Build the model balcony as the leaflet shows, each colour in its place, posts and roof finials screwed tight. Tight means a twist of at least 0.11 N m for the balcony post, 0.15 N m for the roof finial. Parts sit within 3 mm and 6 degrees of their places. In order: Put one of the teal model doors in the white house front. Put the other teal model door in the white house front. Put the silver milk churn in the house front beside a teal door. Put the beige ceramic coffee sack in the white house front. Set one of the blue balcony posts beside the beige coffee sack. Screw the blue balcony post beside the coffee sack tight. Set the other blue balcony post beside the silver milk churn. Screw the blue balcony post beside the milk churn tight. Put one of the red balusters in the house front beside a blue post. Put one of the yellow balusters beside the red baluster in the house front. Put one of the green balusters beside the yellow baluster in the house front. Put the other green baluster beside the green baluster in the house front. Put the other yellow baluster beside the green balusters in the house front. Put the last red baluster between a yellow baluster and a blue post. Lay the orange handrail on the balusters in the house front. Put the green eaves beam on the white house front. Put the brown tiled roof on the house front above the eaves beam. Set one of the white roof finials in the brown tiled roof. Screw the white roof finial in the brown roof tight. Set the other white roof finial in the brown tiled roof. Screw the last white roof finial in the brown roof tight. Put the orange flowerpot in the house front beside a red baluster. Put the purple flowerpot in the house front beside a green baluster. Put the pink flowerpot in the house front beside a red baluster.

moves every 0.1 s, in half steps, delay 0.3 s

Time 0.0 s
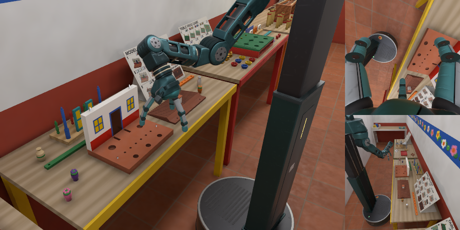C532 R493631454500600500428500570148t500416653i573542653m427542653e536587500

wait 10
B500500502
B501500507
B501500515
B502500522
B502500529
B503500536
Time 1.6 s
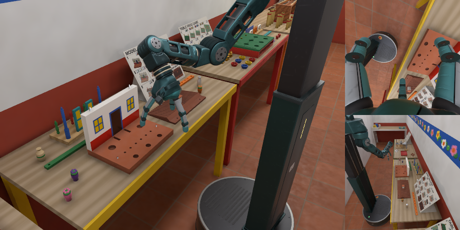C532 R494631453500600500428500569148t500416653i573542653m427542653e536587500

R502500498 B503500543
B504500549
B505500554
B505500559
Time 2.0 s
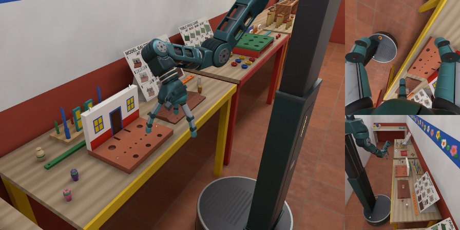C532 R499631445500600500422500563148t500416653i573542653m427542653e537587495

B505500564
B506500568
B506500573
B506500576
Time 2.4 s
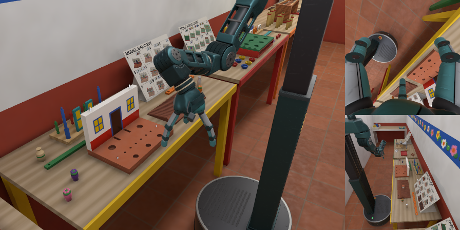C532 R510631431500600500413500550148t500416653i573542653m427542653e540587486

R502500500 B507500579
B507501581
B507501584
B507501584
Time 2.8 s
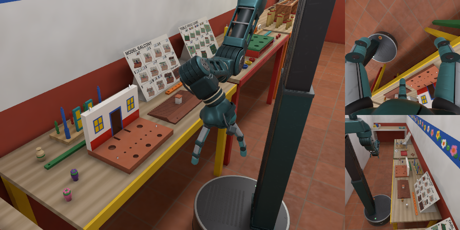C532 R532631413500600500404500527148t500416653i573542653m427542653e546587475

B507501584
B507501583
B507501583
B506501581
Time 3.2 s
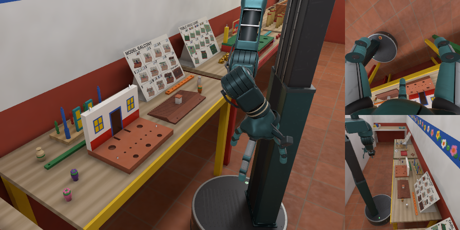C532 R554631402500600500400500505148t500416653i573542653m427542653e556587464

B506501578
B506501575
B506501573
B506501568
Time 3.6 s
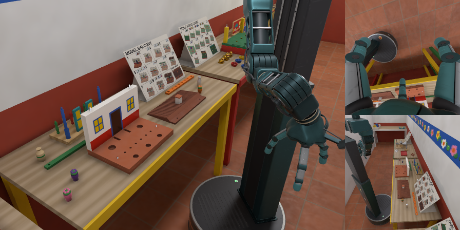C532 R582631395500600500402500480148t500416653i573542653m427542653e568587456

B506501564
B505500558
B504500552
B503500547
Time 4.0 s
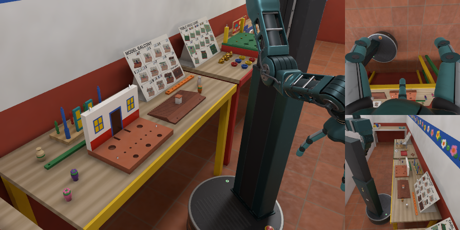C532 R610631396500600500410500456148t500416653i573542653m427542653e580587452

R500500500 B503500542
B503500535
R498498498 B502500528
B502500521
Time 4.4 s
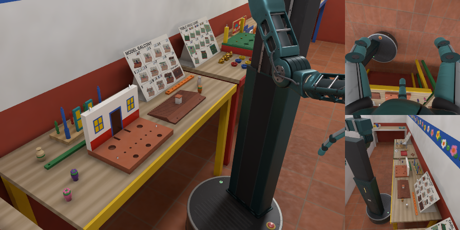C532 R627631400500600500418500443148t500416653i573542653m427542653e590587451

R498500500 B501500514
R498500500 B501500507
B505500502
B516500500
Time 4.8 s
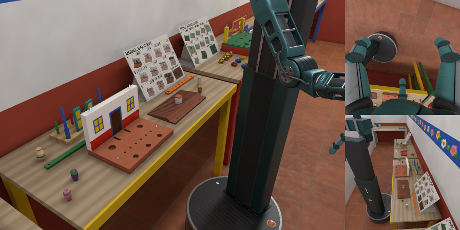C532 R636631403500600500423500437148t500416653i573542653m427542653e595587451

B530500499
B543500498
B552500498
B558500499
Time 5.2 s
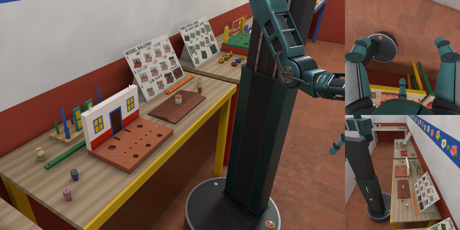C532 R634631401499600500423499436148t500416653i573542653m427542653e593587449

B560500499
B558500500
B552500500
B542500500
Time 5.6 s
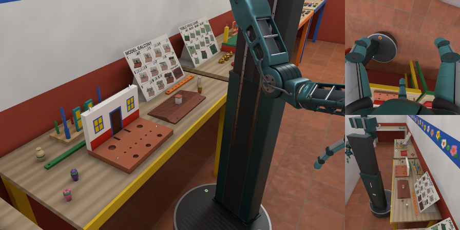C532 R615631385500600500423500436148t500416653i573542653m427542653e577587435

B529500500
B515500500
B504500498
B500500495
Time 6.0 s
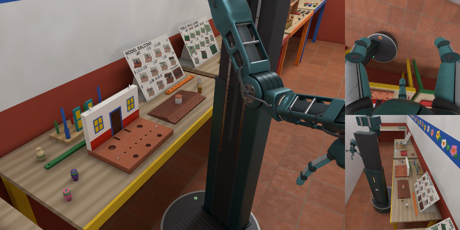C532 R598631372500600500423500436148t500416653i573542653m427542653e559587420

B501500489
B502500482
B503500475
B503500469
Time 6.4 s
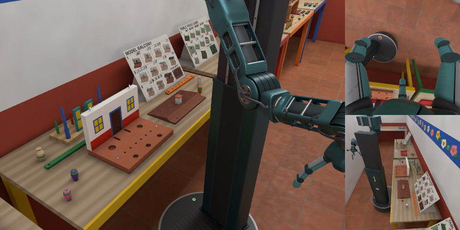C532 R596631370500600500422500437148t500416653i573542653m427542653e556587418

R498500500 B504500463
B505500458
B505500453
R498500500 B505500447
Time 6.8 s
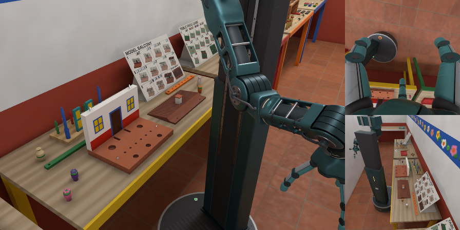C532 R585631365500600500417500444148t500416653i573542653m427542653e550587417

R496500498 B506500442
B507500438
B508500435
B508500430
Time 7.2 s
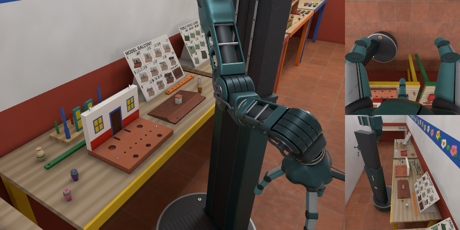C532 R565631360500600500410500456148t500416653i573542653m427542653e539587416

B508500427
B508499423
R498500500 B509499421
B509499419
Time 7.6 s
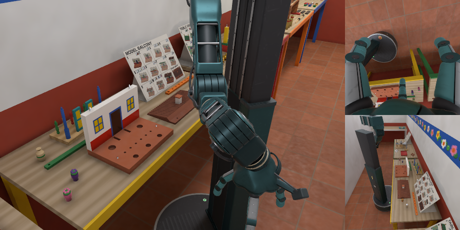C532 R537631357500600500403500475148t500416653i573542653m427542653e522587417

B509499417
B509499416
B510499415
B510499415
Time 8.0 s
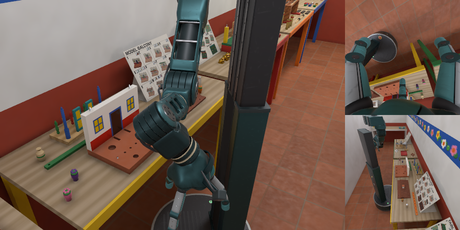C532 R507631360500600500400500496148t500416653i573542653m427542653e504587422

B509499415
B509499415
B509499416
B509499418
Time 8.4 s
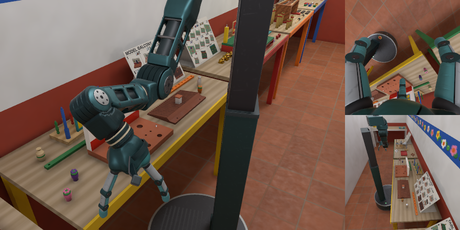C532 R469631374500600500403500525148t500416653i573542653m427542653e486587433

B509499420
B509499423
B508499425
B508499429
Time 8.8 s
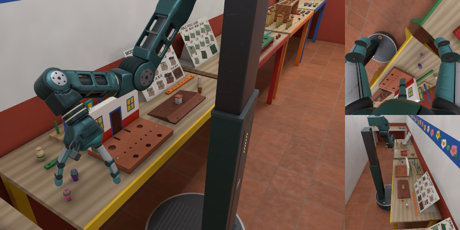C532 R440631395500600500413500549148t500416653i573542653m427542653e471587448

B507499433
B507499437
R502500500 B507499441
B506500445
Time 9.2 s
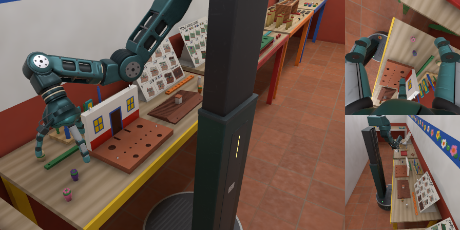C532 R422631416500600500424500565148t500416653i573542653m427542653e462587464

B505500450
R502498498 B505500455
B504500460
B504500466
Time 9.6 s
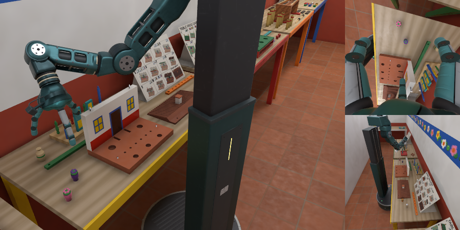C532 R408631441500600500439500579148t500416653i573542653m427542653e457587478

B503500472
B502500478
B501500484
R502500496 B501500490
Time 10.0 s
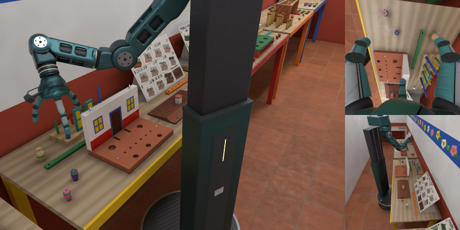C532 R402631456500600500448500586148t500416653i573542653m427542653e455587488

hold
hold
hold
R499500508502504500500t500505500i496498500m504498500
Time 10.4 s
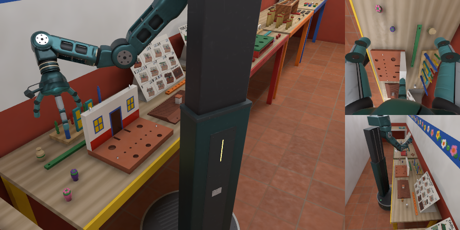C532 R401631461500600500452500588148t500416653i573542653m427542653e455587492

R496500517504508502500t500508500i494496500m506496500
R493498527504512502500t500511500i490494500m510494500
R491496535506516501500t500504501i497498501m503498501
R490496545510522503500t500511502i484491503m516491503
R489496551510528503500t500499499i498499499m502499499
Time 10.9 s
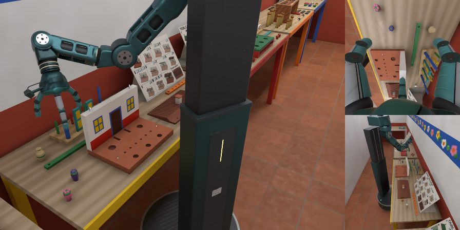C532 R401631462500600501454499589146t500419653i570541653m430541653e455587493

R492494557510532503500t500503498i495497498m505497498
R496492561512532503500t500505499i496498498m504498498
R500494560512532503500t500510500i492495499m508495499
R502494560510532503500t500510500i490494500m510494500
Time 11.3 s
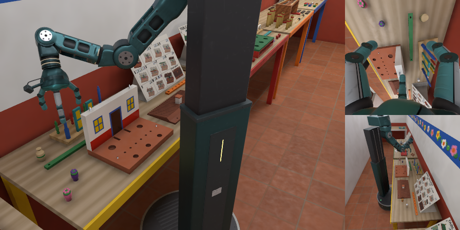C532 R399630471499600507467493594120t500430654i559534655m441534655e456588496

R502494560508532503500t500509500i490494500m510494500
R500492558508532503500t500507500i490494500m510494500
R500492556508534503500t500506500i490494500m510494500
R504494556508534503500t500507500i490494500m510494500
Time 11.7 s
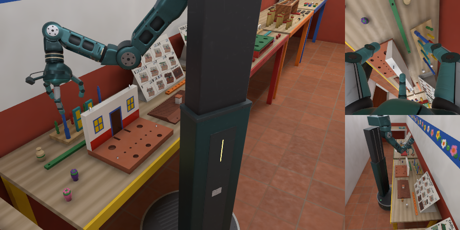C532 R398629486500599516494484599103t500438653i551529652m449529652e459591501

R505496554508532503500t500508500i490494500m510494500
R503502550508532503500t500510500i490494500m510494500
R501512550508534501500t500512500i489494500m511494500
R497522553508534501500t500512500i489494500m511494500
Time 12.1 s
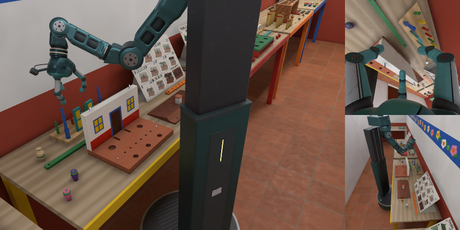C532 R398627498502598521519479596079t500446653i539523653m461523653e461593505

R495528555508532501500t500512500i490494500m510494500
R495532555508532501500t500513500i495497500m505497500
R498534559508532503500t500513500i496498500m504498500
R500534560510532503500t500507498i490494496m510494496
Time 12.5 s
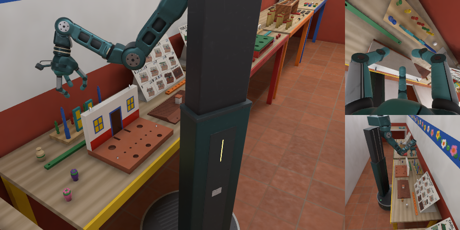C532 R399629510507596526543474586051t500460653i527515653m473515653e463595508

R502536562512532503500t500514494i480488490m520488490
R500536562513532505500t500503499i497499499m503499499
R502538562513530505500t500499502i508504503m492504503
R506540560510526503500
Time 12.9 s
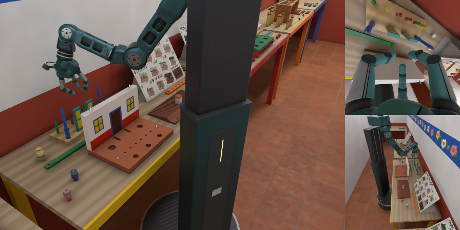C532 R398636521512595529561470574033t500474653i521512653m479512653e465596512

R507542546508520503500
R503540530506512503500
R502532516504506502500
R501522506502504502500
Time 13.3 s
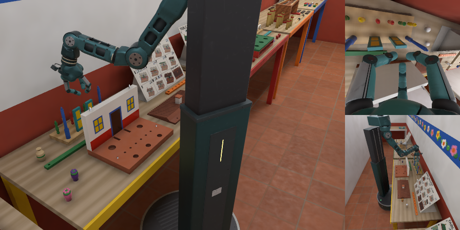C532 R399644535518592534577466554022t500478652i516509651m484509651e466596515

R500512500
hold
hold
hold
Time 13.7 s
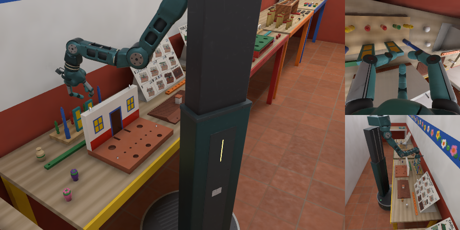C532 R399652541520591535582465546030t500477652i520512652m480512652e467597516

R502504500504500498500t500496500i504502500m496502500
R502508498508500495500
R499514494513498493500
R497520492515498490500
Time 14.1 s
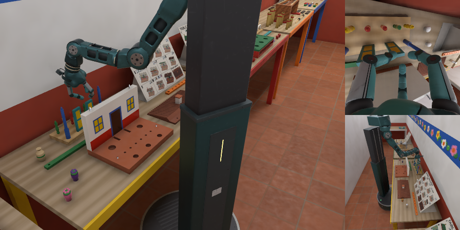C532 R400653541519591536582465545030t500477652i520512652m480512652e468597516

R499528492515500492500
R502534496515500492500
R504536498
R502530500
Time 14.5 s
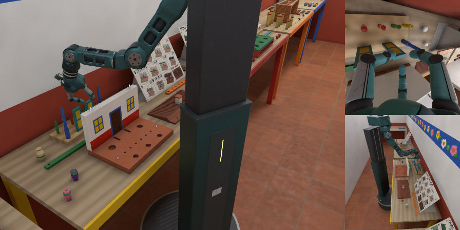C532 R400656540524586545579456542038t500473652i524514652m476514652e465596513

R500522500
R500514500
R500508498
R500504498500500500500
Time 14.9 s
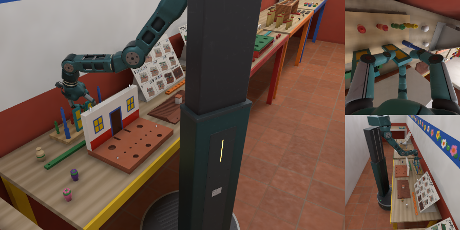C532 R400664540527583549578451539038t500473652i524514652m476514652e463594512

hold
hold
R498498502t500503500i498499500m502499500
R498496504t500502499
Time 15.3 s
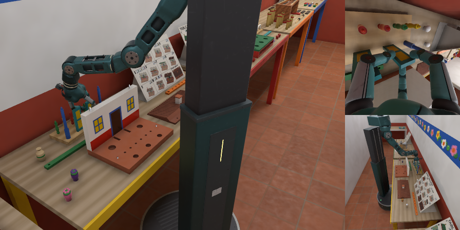C532 R400665539527583549578451539038t500473652i524514652m476514652e462594512

Rt500508497i490494496m510494496
Rt500504500i497498500m503498500
R500500500i498499501m502499501
Rt500501502i500500502m500500502
Rt500503501i498499501m502499501
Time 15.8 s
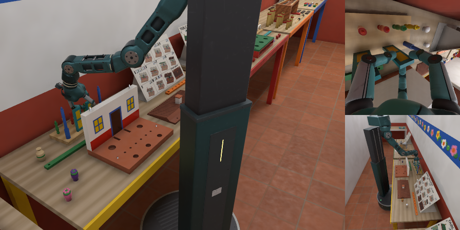C532 R400665540527583549578451540031t500476651i521512651m479512651e462594512

Rt500505500i496498500m504498500
Rt500505500i496498500m504498500
Rt500505500i496498500m504498500
Rt500505500i496498500m504498500
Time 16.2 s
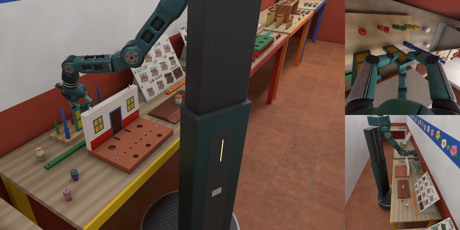C532 R400665540527583549578451540024t500480653i518510652m482510652e462594512

Rt500501500i496498500m501500500
Ri496497500
Ri495497500
Rt500502499i498499499m502499499
Rt500509496i490494494m512493494
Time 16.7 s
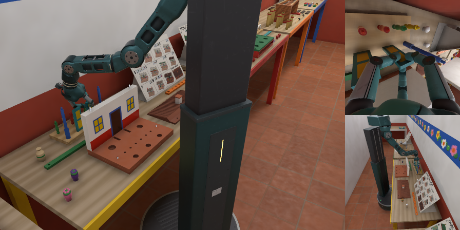C532 R400665540527583549578451540014t500486653i513508653m485509653e462594512

Rt500516492i482490487m520488488
Rt500519489i478487483m525485483
Rt500515491i480489485
R498496500t500512493i482490487m526485483
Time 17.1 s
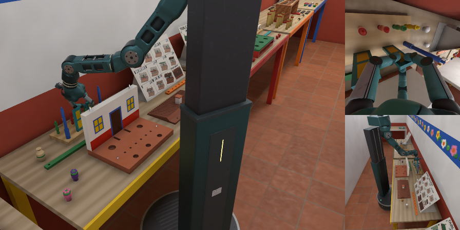C532 R400665540527583549578451540011t500487652i510506652m485509653e462594512

R498490500t500512492m525485483
R498486500
R500488500
R500488502
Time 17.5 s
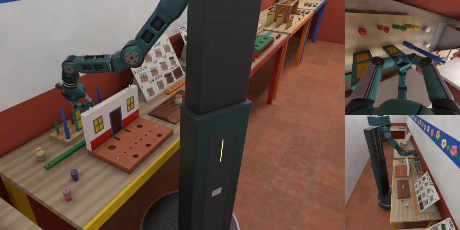C532 R400665540527583549578451540004t500493649i506504650m485509653e462594512

R500488502
R502488500
R500488500
R500490500502500500500
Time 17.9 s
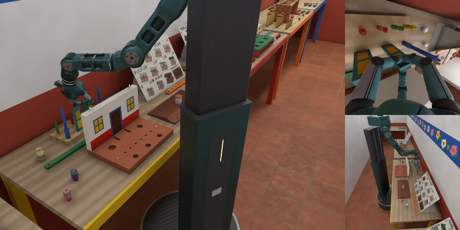C532 R399662540527583549578452540004t500493649i506504650m485509653e462594512

R500490500
hold
hold
hold
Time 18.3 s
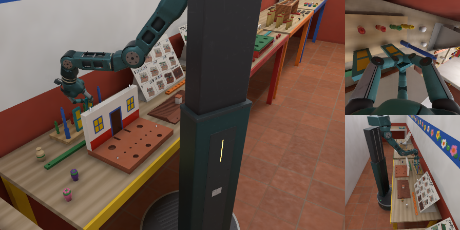C532 R399659540527583549578451539004t500493649i506504650m485509653e463594512

R500492500
R498482500
R500472500
R502464498500496502500
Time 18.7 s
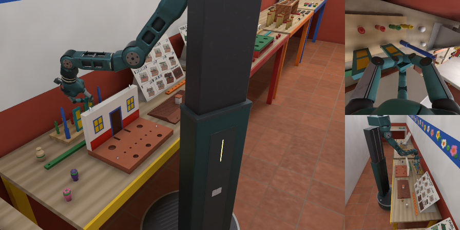C532 R400658540527582550578451539004t500493649i506504650m485509653e463595512

R506454495502492504500
R509448489506486503500
R512442481509482505500
R518440474509480505500
